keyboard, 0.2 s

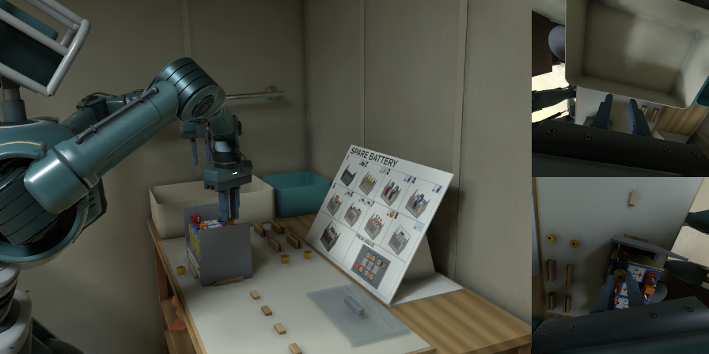R -102 357 1117, -1 100 1, -68 0 -73, 19. L -207 289 1458, 0 100 -1, 94 0 34, 28. Base. Camera 1289, -1 23 97, 100 5 0

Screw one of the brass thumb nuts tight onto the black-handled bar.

R> f1 e17 z14
